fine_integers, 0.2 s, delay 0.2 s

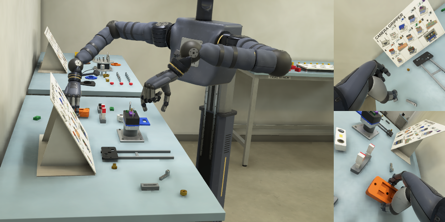R 421 -416 877, 0 0 -100, 62 79 0, 51, tips 15 13 124, 23 78 125, 6 78 125, -10 40 58, -21 40 53. L 580 290 1088, 0 0 -100, -85 52 -1, 29, tips 15 -17 124, 15 -77 125, 6 -44 74, -10 -40 66, -21 -39 59. Base. Camera 1601 1382 1490, -68 -69 -27, -72 69 8
42083,-41607,87726,-10254,-29655,52,5070,1470,1273,12436,2326,7846,12547,639,7840,12540,-950,4017,5824,-2113,4034,5314,57957,28995,108762,-15345,27385,-68,2861,1484,-1668,12407,1488,-7685,12549,626,-4372,7404,-991,-3996,6589,-2119,-3941,5930,0,0,0

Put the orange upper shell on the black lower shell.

42082,-41535,95201,-10255,-29667,63,3593,1585,3402,12119,2245,6829,12425,563,6729,12321,-1040,4110,5663,-2126,4154,5147,57904,29034,108797,-15343,27380,-73,2858,1497,-1692,12406,1485,-7691,12551,625,-4378,7420,-993,-3985,6627,-2091,-3943,5930,-1,-1,-3
